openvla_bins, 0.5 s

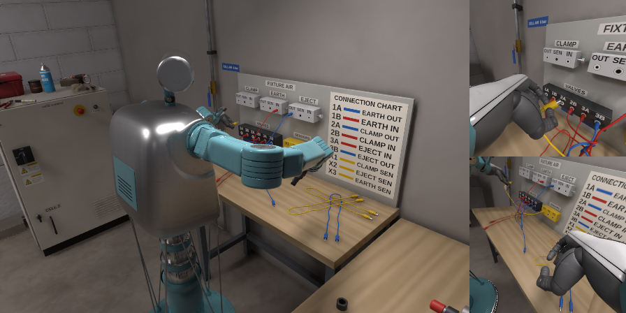R 209 87 1140, -33 77 55, 43 -39 81, 8, tips 17 30 106, 18 63 108, 7 44 74. L -2 -154 1656, 75 48 45, 17 52 -84, 2, tips 18 -34 106, 19 -58 108, 7 -44 63. Base. Camera 790, -6 -91 -41

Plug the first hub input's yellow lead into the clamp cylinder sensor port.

128 128 128 128 128 128 21 128 128 128 128 128 128 128 128 128 126 87 156 124 84 73 0 128 128 128 128 128 128 128 128 128 128 128 128
